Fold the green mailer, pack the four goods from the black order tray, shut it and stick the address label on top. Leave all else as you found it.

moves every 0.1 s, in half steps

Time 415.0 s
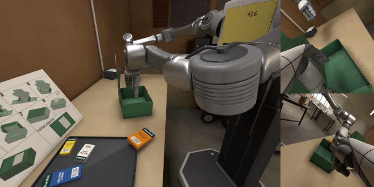C525 R486560488505597476517476405000t530605601i529655605m505537583r490534577e557512546 L489573408499600501527501404077t511496634i525402635m507402635r489402631e537520309

L516502418498480500500
L519500416498480498500
L517500416500480498500
L517502416500480500500
L519506416500480502500
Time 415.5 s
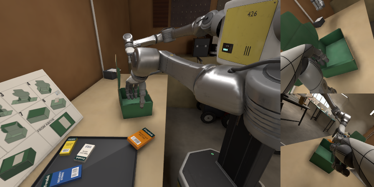C525 R486560488505597476517476405000t530605601i529655605m505537583r490534577e557512546 L494573385499600501545501411077t511496634i525402635m507402635r489402631e550522289

L520518420502478509500
L519530424505476515500
L521534427504476517500
L521534427504478517500
L520532431504478517500
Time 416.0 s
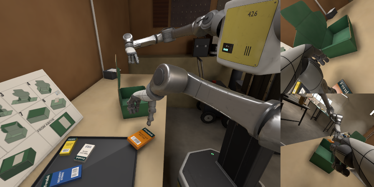C525 R486559488505597476517476405000t530605601i529655605m505537583r490534577e557513546 L498581365485599503562512423077t511496634i525402635m507402635r489402631e571532274

L518530438505480515500
L513526452503484513500
L508520463502488511500
L505512479
hold
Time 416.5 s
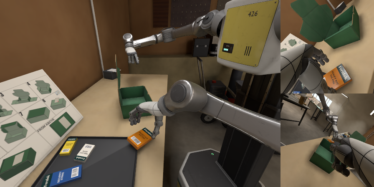C525 R486559488505597476517476405000t530605601i529655605m505537583r490534577e557513546 L500586355476597503569520430077t511496634i525402635m507402635r489402631e587541269

hold
hold
L500506500e495498503
L498514498
L497524497
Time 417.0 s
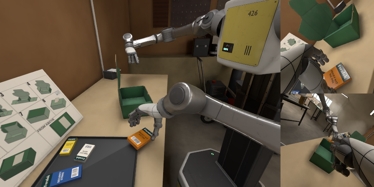C525 R486560488505597476517476405000t530605601i529655605m505537583r490534577e557512546 L500589355476597503569520430077t511496634i525402635m507402635r489402631e587541270

L494530499
L496524499
L498514498
L500506498
hold
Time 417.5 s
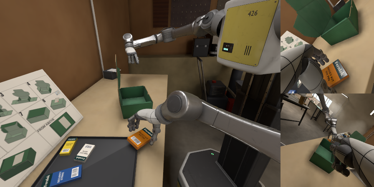C525 R486560488505597476517476405000t530605601i529655605m505537583r490534577e557512546 L499594355476597503569520430077t511496634i525402635m507402635r489402631e587544272

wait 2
L500502500
L500506500
L500508498
L500508498
L500508500
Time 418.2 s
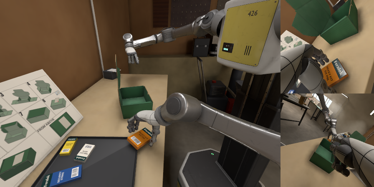C525 R486560488505597476517476405000t530605601i529655605m505537583r490534577e557512546 L498595355476597503569519430077t511496634i525402635m507402635r489402631e587545272

L500508500
hold
hold
hold
Lt501495500i500505500m500504500r500503500
Lt501493500i500506500m500505500r500505500
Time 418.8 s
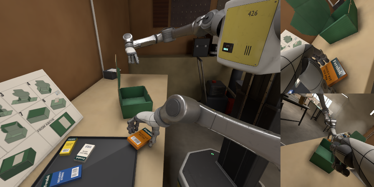C525 R486560488505597476517476405000t530605601i529655605m505537583r490534577e557512546 L498597355476597503569520430072t511493633i525405635m507404635r489404631e587546273

Lt501493500i500507500m500505500
Lt501494500i500506500m500505500r500505500
Lt501495500i500506500m500505500r500505500
Lt501496500i500506500m500505500r500505500
Lt501496500i500505500m500505500r500505500
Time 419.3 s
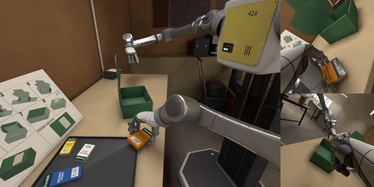C525 R486560488505597476517476405000t530605601i529655605m505537583r490534577e557512546 L498597355476597503569520430057t513486634i525414635m507412635r489412631e587546273

Lt500501500i499500500m500505500r500505500
Li500499500m500505500r500505500
Lt500497500i500501500m500500499r500505500
Lt501491500i500504500m500499500
Lt501486500i499506500m500500499r500501500
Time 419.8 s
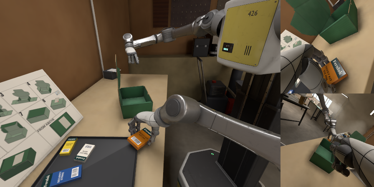C525 R486560488505597476517476405000t530605601i529655605m505537583r490534577e557512546 L498597355476597503569519430055t513486634i525415635m507414635r489416632e587546273

Lt501489500m500502500r500502499
Lt500489499i500506499m500503499
Lt500490499
Lt500490499m500503500
Lt500489499
Lt500489499r500502500
Lt500489499
Lt500489499
Lt500489499
L502496498t500489499
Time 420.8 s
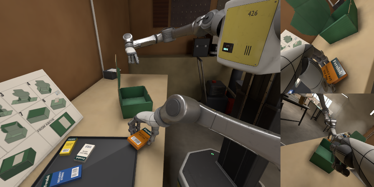C525 R486560488505597476517476405000t530605601i529655605m505537583r490534577e557512546 L498597355476597503569519430054t513485634i525415635m507415635r489415631e587546273

L503488497t500489499
L502480498500500498500t500489499
L502476500499502496500t500489499
L501476504498506491500t500489499
L501480506497508487500t500489499
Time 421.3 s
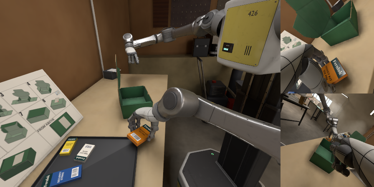C525 R486559488505597476517476405000t530605601i529655605m505537583r490534577e557512546 L498592356481598503568515428054t513485634i525415635m507415635r489415631e584541271

L499480506498510483500t500489499
L500478508498510483500t500489499
L500480508498510483500t500489499
L501482506498508483500t500489499
L500484502497506487500t500489499
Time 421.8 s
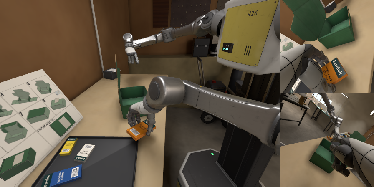C525 R486560488505597476517476405000t530605601i529655605m505537583r490534577e557512546 L498588358496600501563503423054t513485634i525415635m507415635r489415631e573529271

L502488502498506491500t500489499
L504492501499504494500t500489499
Lt500489499
Lt500489499
Lt500489499
Lt500489499
L501494504500504500500t500489499
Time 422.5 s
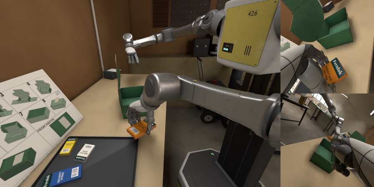C525 R486560488505597476517476405000t530605601i529655605m505537583r490534577e557512546 L498586358500600500561500421054t513485634i525415635m507415635r489415631e570525272

L501486515500510500500t500489499
L498476526500518500500t500489499
L498470534500524500500t500489499
L497466540500526500500t499489499
L498464545500530500500t499489499
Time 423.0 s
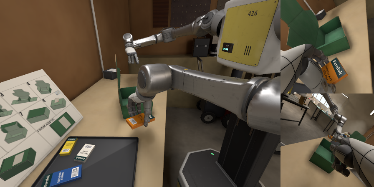C525 R486560488505597476517476405000t530605601i529655605m505537583r490534577e557512546 L497581366500600500547500412054t513485634i525415635m507415635r489415631e562520275

L499464549500530500500t499489499e450466532
L498468555500528500500t499489499
L496474565502526500500t499489499
L492482572502524500500t499489499
L492488574500520500500t499489499
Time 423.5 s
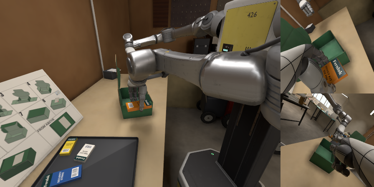C525 R486559488505597476517476405000t530605601i529655605m505537583r490534577e557513546 L495574381500600500524500403054t513485634i525416635m507415635r489415631e549514287

L489490575t499489499
L489496575t499489499
L492500574t499489499
L492502572t499489499e467506564
L489502575t499489499
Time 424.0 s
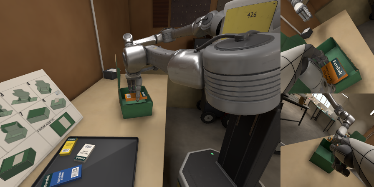C525 R486559488505597476517476405000t530605601i529655605m505537583r490534577e557513546 L491573404501600500517500402054t513485634i525416635m507415635r489415631e538516304

L489500577t499489499
L492500580t499489499
L491506578t499489499
L490520572t499489499
L492536556t499489499
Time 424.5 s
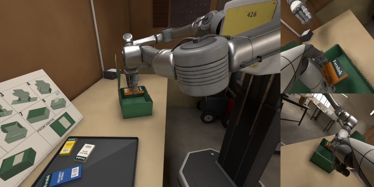C525 R486560488505597476517476405000t530605601i529655605m505537583r490534577e557513546 L487576425501600500517500402054t513485634i525416635m507415635r489415631e531518323

L495552534t499489499
L499562514502500502500t499489499
L502562502t499489499e508532518
L503552497t499489499
L503540497t499489499
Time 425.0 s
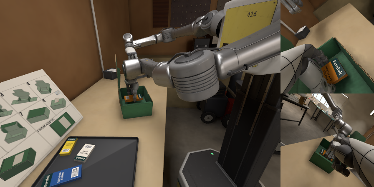C525 R486559488505597476517476405000t530605601i529655605m505537583r490534577e557512546 L486590430500600500517500401054t513485634i525416635m507415635r489415631e532526330

L503526497t499489499
Lt499489499
Lt499489499
Lt499489499
Lt499489499
Lt499489499
L502498498t499489499
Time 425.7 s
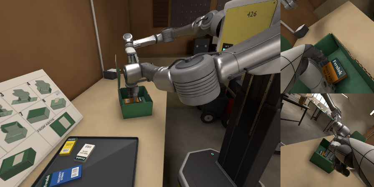C525 R486560488505597476517476405000t530605601i529655605m505537583r490534577e557512546 L486595430500600500517500402054t513485634i525416635m507415635r489415631e533529331

L502502498t499489499
L502506500t499489499r501502500
L502508500t499489499
L502508498t499489499
L504504499t499489499
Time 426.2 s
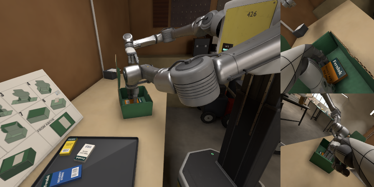C525 R486560488505597476517476405000t530605601i529655605m505537583r490534577e557512546 L486598430500600500517500402054t513485634i525416635m507415635r489415632e534530332

L504502499t499489499
L502502498t499489499
L502502498t499489499
L502498498t499489499
Lt499489499i499505500
Lt499489499
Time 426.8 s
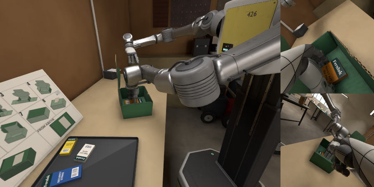C525 R486560488505597476517476405000t530605601i529655605m505537583r490534577e557513546 L486598430500600500517500402054t513485634i525415635m507415635r489415632e534530332

Lt499489499
Lt499489499
Lt499489498
Lt499491499i500505500r500502500
Lt500497500i500502500m500501500r500501500
Lt500500501i500499500m500499500r500499500
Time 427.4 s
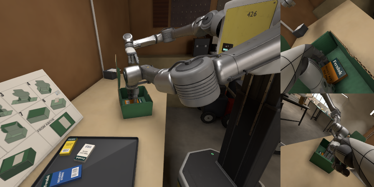C525 R486560488505597476517476405000t530605601i529655605m505537583r490534577e557512546 L486598430500600500517500402055t513486634i525415636m507415635r489415632e534530332

Lt500501500
Li500498500m500499500r500499500
Lt500501500m500498500r500498500
Lt500502500i500496500m500496500r500497500
Lt499504500i500493500m500493500r500494500
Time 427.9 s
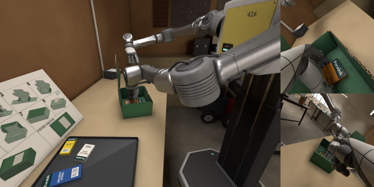C525 R486560488505597476517476405000t530605601i529655605m505537583r490534577e557512546 L486598430500600500517500402059t512488634i525413635m507413635r489413632e534530332

Lt500502500i500493500m500493500
Li500495500
Li500499500
L502496498i500502500
Lr499500500
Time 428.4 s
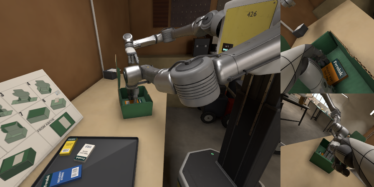C525 R486560488505597476517476405000t530605601i529655605m505537583r490534577e557512546 L486598430500600500517500402068t512490634i525408636m507406635r489408632e534530332

L502494498m500501500
L502490498m500502500
L504476499
L505460497
L503442497m500501500
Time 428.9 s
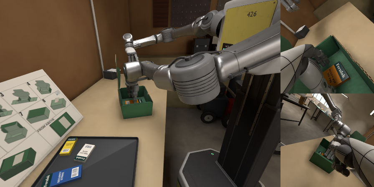C525 R486560488505597476517476405000t530605601i529655605m505537583r490534577e557512546 L486593430500600500517500402066t512490634i525408636m507408635r488408632e533528330

L503430495
L506428483
L506432464
L510444445500500498500
L514456427
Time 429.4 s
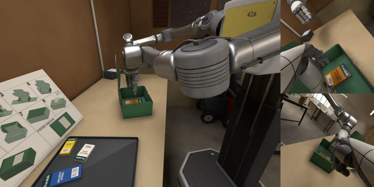C525 R486560488505597476517476405000t530605601i529655605m505537583r490534577e557512546 L488574421499600501518501402066t512490634i525408636m507408635r488408632e532519321

L517474416500498498500e518478428
L518490412500494498500
L516498411498492498500
L514500409498494498500
L514498411500494500500
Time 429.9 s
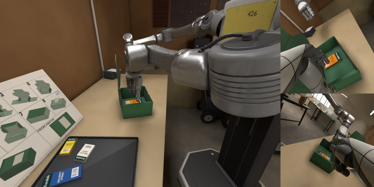C525 R486560488505597476517476405000t530605601i529655605m505537583r490534577e557512546 L492572398500600501523501403066t512490634i525408636m507408635r488408632e540515300

L514498411500492500500
L509500416498484498500
L499500422498474498500
L493502429500468500500
L493504433500468500500
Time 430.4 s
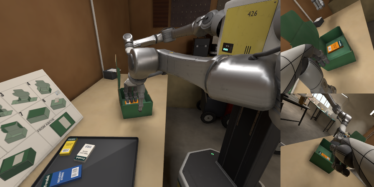C525 R486560488505597476517476405000t530605601i529655605m505537583r490534577e557512546 L492572378500600501540501408066t512490634i525408636m507408635r488408632e552515283

L492504435500468500500
L492504435500468500500
L493502433498466500500e534500469
L493502433498466500500
L481504440500468500500
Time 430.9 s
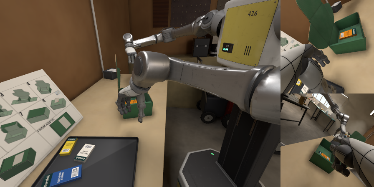C525 R486560488505597476517476405000t530605601i529655605m505537583r490534577e557512546 L490573358500600500569500428066t512490634i525408636m507408635r488408632e563516274

L465506447500468500500
L453508455500466500500
L448508458500466502500
L448506460498468502500
L448506460498468502500
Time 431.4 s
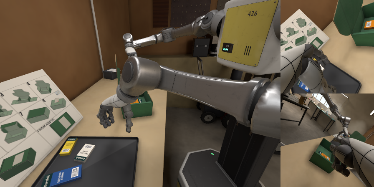C525 R486560488505597476517476405000t530605601i529655605m505537583r490534577e557512546 L476575346501600500588500452066t512490634i525408636m507408635r488408632e564520274

L448504458500466502500
L450506460500466502500
L450508460500466502500
L447508462500466502500
L445508461498466502500e473506529
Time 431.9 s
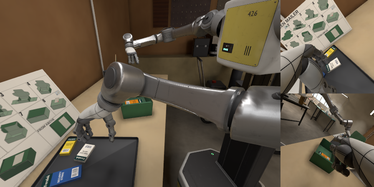C525 R486560488505597476517476405000t530605601i529655605m505537583r490534577e557512546 L461578336500600501599500483066t512490634i525408636m507408635r488408632e560524279

L445508461498468502500
L448508458500468502500
L448508458500466502500
L448508460498466502500
L449506462498468502500
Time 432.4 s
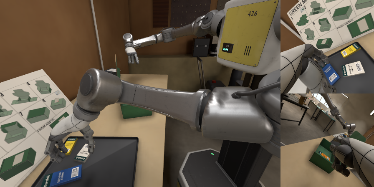C525 R486559488505597476517476405000t530605601i529655605m505537583r490534577e557512546 L447581324501600501599499514066t512490634i525408636m507408635r488408632e553526288

L452512467500472502500
L455520472500476502500
L464520478498482502500
L473516482498486502500
L486508491
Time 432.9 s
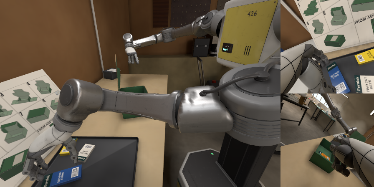C525 R486560488505597476517476405000t530605601i529655605m505537583r490534577e557512546 L437585318501600501595499532066t512490634i525408636m507408635r488408632e546528298

L497500497
hold
hold
hold
Lt499504500i500493499m500497500r500499500
Lt497520499i500476494m500484497r500491498
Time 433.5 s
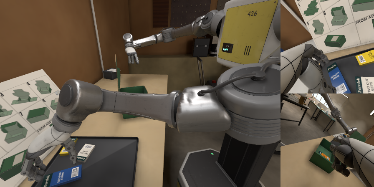C525 R486560488505597476517476405000t530605601i529655605m505537583r490534577e557512546 L436586318500600500595500532072t511493634i525404635m507406635r488407632e545528299

Lt495537491i500461485m500471492r501479495
Lt495537484i499465483m500459481r500461485
Lt497527483i500474483r500464483
hold
Lt500506494m500492493r500490492
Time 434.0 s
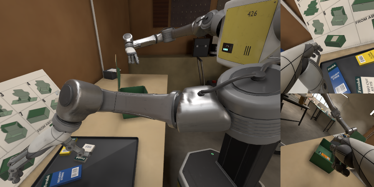C525 R486560488505597476517476405000t530605601i529655605m505537583r490534577e557512546 L436586318500600500595500532104t506538616i525358613m507362616r488363613e545528299

Lr500493494
Lt500500499i500502502m500501502r500501501
L502502498t500496502i500506505m500507507r500506506
L502506498t501492505i500509508m500510509r500510510
L504510499t500492508i500510509m500511509r500511509
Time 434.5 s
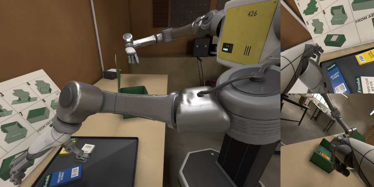C525 R486560488505597476517476405000t530605601i529655605m505537583r490534577e557512546 L436587318500600500595500532104t506533619i525365619m507367621r488367618e545528299

L504514499t501490508i500511509m500510508r500511509
L502516498t501489506i500511508m500511508r500511508
L503516497t501489505i500511508m500510507r500505503
L503516497t501493503i500504503m500505503r500505503
L503516497t501496501i500505503m500503502
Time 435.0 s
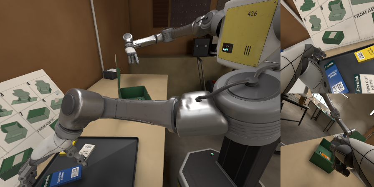C525 R486560488505597476517476405000t530605601i529655605m505537583r490534577e557512546 L436592317500600500595500532104t508518629i525379630m507381631r489379627e545530301

L502512498t500502499i500502501m500500501
L502508498t499503499i500505502m500503501
Lt500499500i500501500m500501500
Lt500495501
Lt500491503i500501501m500501501
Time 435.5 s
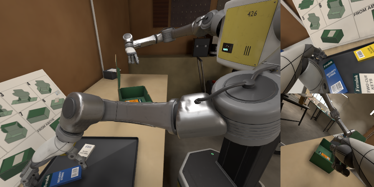C525 R486560488505597476517476405000t530605601i529655605m505537583r490534577e557512546 L436593317500600500595500532104t508516629i525382631m507382632r489381628e545531302

Lt500489503i500505502m500503501
Lt500502500i500499500m500500501r500501501
L504500499500500502500t500502500i500500501m500501501r500503502
L504504499499500504500i500499500e500500500
L504506499t500501500
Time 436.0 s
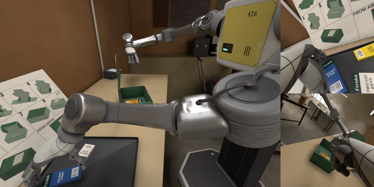C525 R486560488505597476517476405000t530605601i529655605m505537583r490534577e557512546 L436594317498600499595502532104t508513631i525384633m507384634r489384630e546532301

L502506498t500501500i500502501
L504510499t500496501i500504502m500502500
L504510499t500499500i500501500m500501500
L502506498t500500501m500499500
L502504498i500498499m500499500
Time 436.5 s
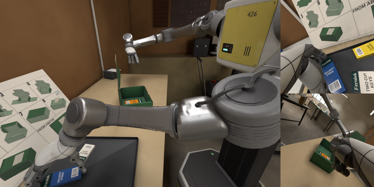C525 R486560488505597476517476405000t530605601i529655605m505537583r490534577e557512546 L436597317498600500595502532104t508513632i525386633m507385634r489384630e546533302

L502504498
L502504498
L502502498
L502502498
L502502498
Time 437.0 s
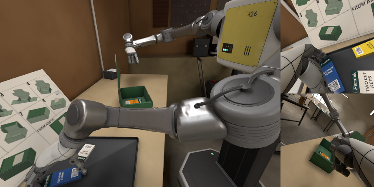C525 R486560488505597476517476405000t530605601i529655605m505537583r490534577e557512546 L436598317498600500595502532104t508513632i525385633m507385634r489384630e546533302

L502504498
L504504499
L502498498
Lt500500499
L502498498t500501499
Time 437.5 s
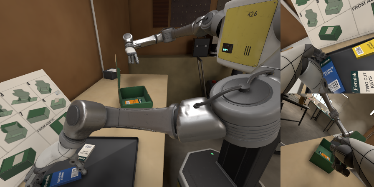C525 R486560488505597476517476405000t530605601i529655605m505537583r490534577e557513546 L435598317498600499595502532104t508513632i525385633m507385634r489384630e546533303

Lt500500499
hold
hold
Lt500500501i500501501m500501501r500503501
L504498499t500497502i500504502m500505501r500506501
Lt501496502i500505502m500505501r500506501
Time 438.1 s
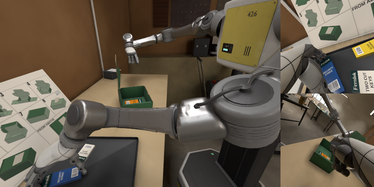C525 R486560488505597476517476405000t530605601i529655605m505537583r490534577e557512546 L436598317498600499595502532104t508513632i525386634m507385634r489387631e546533302

Lt501494502i500502501m500505501r500504500
Lt500497501m500499500r500502500
Lt500493502i500504501m500501500
Lt500492502
Lt500491502i500505501m500502500r500501500
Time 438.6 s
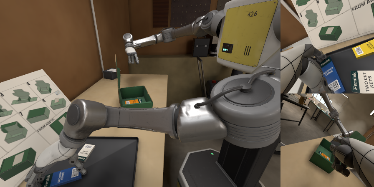C525 R486560488505597476517476405000t530605601i529655605m505537583r490534577e557512546 L436598317498600499595502532104t509511633i525388635m507387634r489391631e546533302

Lt500491502
Lt500491502
Lt500492502
Lt500492502
Lt500492502
Lt500491502
Lt500491502
Lt500491502m500502501
Lt500492502
Lt500492502
L502496498t500491502
L502492498t500491502i499503501m500501500
L504488499t500491502
